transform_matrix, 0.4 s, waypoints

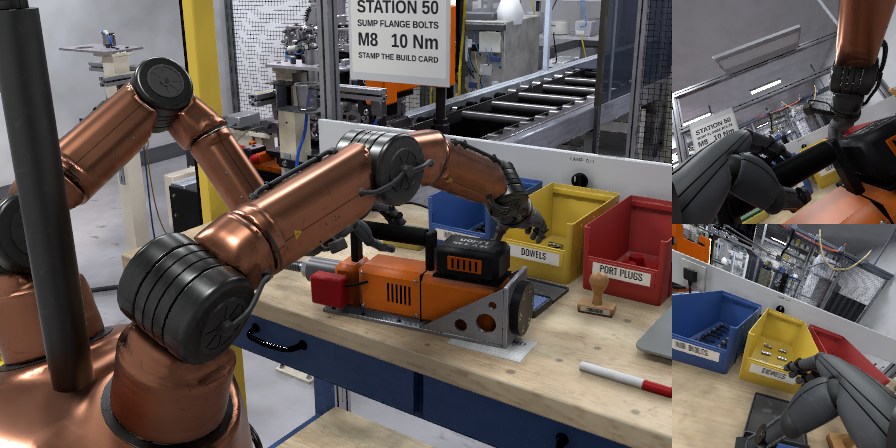R 776 -177 106, 26 42 -87, 94 -32 12, 81, tips 11 -9 104, 18 89 104, 3 90 105, -11 90 102. L 580 -57 155, 66 -48 -57, -70 -12 -71, 38, tips 13 -13 105, 17 -63 105, 4 -63 105, -10 -63 102. Camera -472 -811 619, 72 61 -33, 63 -77 -4
right matrix: 0.226 0.940 0.256 0.776 0.849 -0.319 0.421 -0.177 0.477 0.122 -0.870 0.106; gripper: 0.081; thumb: 0.011 -0.009 0.104; index: 0.018 0.089 0.104; middle: 0.003 0.090 0.105; ring: -0.011 0.090 0.102
left matrix: -0.276 -0.695 0.664 0.580 -0.868 -0.116 -0.482 -0.057 0.413 -0.709 -0.571 0.155; gripper: 0.038; thumb: 0.013 -0.013 0.105; index: 0.017 -0.063 0.105; middle: 0.004 -0.063 0.105; ring: -0.010 -0.063 0.102

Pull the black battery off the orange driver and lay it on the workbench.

right matrix: 0.187 0.955 0.228 0.771 0.874 -0.268 0.405 -0.181 0.448 0.124 -0.885 0.126; thumb: 0.012 -0.011 0.104
left matrix: -0.276 -0.695 0.664 0.580 -0.868 -0.116 -0.482 -0.057 0.413 -0.710 -0.571 0.155; gripper: 0.027; thumb: 0.013 -0.020 0.105; index: 0.017 -0.060 0.106; middle: 0.003 -0.058 0.105; ring: -0.010 -0.055 0.102
